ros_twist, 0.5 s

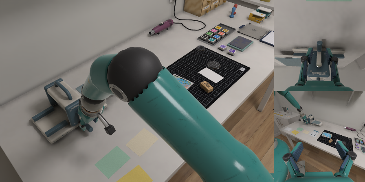R 394 -115 348, 35 90 -27, 94 -33 13, 96. L 422 613 78, 27 27 -92, -71 71 0, 40. Camera -108 414 743, 72 3 -69, 2 -100 -2

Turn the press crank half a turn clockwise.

right_twist: {linear: {x: 0.000, y: 0.000, z: 0.000}, angular: {x: 0.00, y: 0.00, z: 0.00}}
right_gripper: {position: 0.096}
left_twist: {linear: {x: 0.021, y: 0.021, z: -0.069}, angular: {x: 0.00, y: 0.00, z: 0.00}}
left_gripper: {position: 0.033}
